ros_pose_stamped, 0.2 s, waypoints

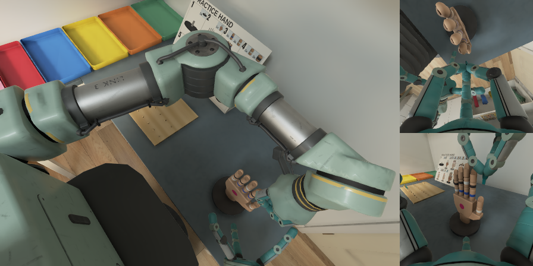R 357 -146 164, 76 64 0, 56 -66 -50, 142, tips 0 -109 127, 96 55 129, -96 55 129. L 407 -153 225, 0 0 -100, 100 1 0, 0, tips 0 8 146, 7 -4 145, -6 -3 146. Base. Camera 199 -54 690, 38 29 -88, 75 -65 11
right_pose: {position: {x: 0.3569, y: -0.1463, z: 0.1637}, orientation: {x: -0.705, y: -0.062, z: -0.578, w: 0.406}}
right_gripper: {position: 0.1421}
right_thumb: {thumb_x: 0.0000, thumb_y: -0.1091, thumb_z: 0.1274}
right_index: {index_x: 0.0956, index_y: 0.0553, index_z: 0.1286}
right_middle: {middle_x: -0.0956, middle_y: 0.0553, middle_z: 0.1286}
left_pose: {position: {x: 0.4068, y: -0.1530, z: 0.2250}, orientation: {x: -0.702, y: -0.712, z: 0.001, w: 0.001}}
left_gripper: {position: 0.0000}
left_thumb: {thumb_x: 0.0000, thumb_y: 0.0084, thumb_z: 0.1464}
left_index: {index_x: 0.0072, index_y: -0.0041, index_z: 0.1455}
left_middle: {middle_x: -0.0062, middle_y: -0.0033, middle_z: 0.1464}
base: {forward: 0.0000, left: 0.0000, turn_left: 0.000}

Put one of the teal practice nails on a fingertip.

right_pose: {position: {x: 0.3567, y: -0.1467, z: 0.1637}, orientation: {x: -0.705, y: -0.063, z: -0.579, w: 0.406}}
right_thumb: {thumb_x: 0.0000, thumb_y: -0.1092, thumb_z: 0.1273}
right_index: {index_x: 0.0953, index_y: 0.0550, index_z: 0.1289}
right_middle: {middle_x: -0.0953, middle_y: 0.0550, middle_z: 0.1289}
left_pose: {position: {x: 0.4072, y: -0.1523, z: 0.1997}, orientation: {x: -0.702, y: -0.712, z: 0.002, w: 0.000}}
left_thumb: {thumb_x: 0.0000, thumb_y: -0.0019, thumb_z: 0.1408}
left_index: {index_x: 0.0025, index_y: 0.0016, index_z: 0.1419}
left_middle: {middle_x: 0.0009, middle_y: 0.0062, middle_z: 0.1406}
base: {forward: -0.0001, left: 0.0001, turn_left: 0.000}
